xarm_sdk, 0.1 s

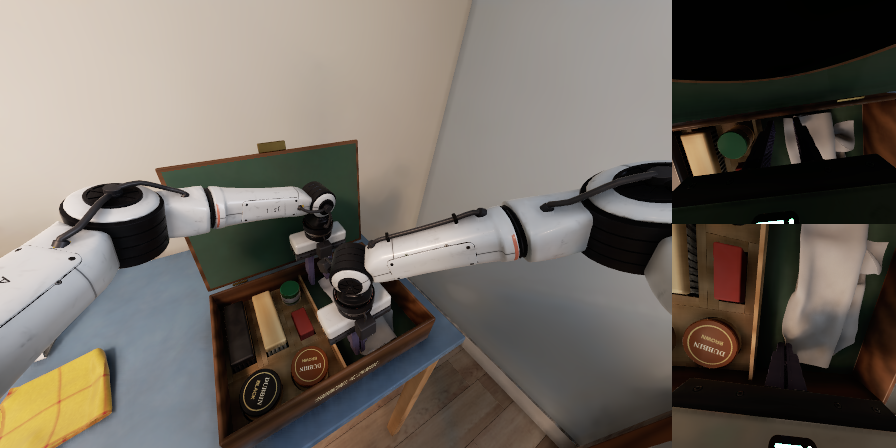R 412 -18 22, 6 -9 -99, 54 -84 11, 2. L 585 94 41, 7 4 -100, 54 -84 0, 34. Base. Head 5 35. Camera 157 8 527, 82 7 -57, 9 -100 0
right.set_servo_cartesian([411.8, -17.9, 21.7, 173.9, -0.2, 32.7])
right.set_gripper_position(13)
left.set_servo_cartesian([585.3, 93.8, 41.4, 179.8, -4.9, 32.5])
left.set_gripper_position(224)
base.move(0.0, 0.0, 0.0)
head.move(5.0, 35.1)

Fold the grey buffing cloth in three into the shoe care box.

right.set_servo_cartesian([411.1, -18.6, 20.7, 173.9, 0.0, 32.8])
right.set_gripper_position(27)
left.set_servo_cartesian([585.4, 92.9, 36.4, 179.8, -4.9, 32.5])
head.move(4.9, 35.1)
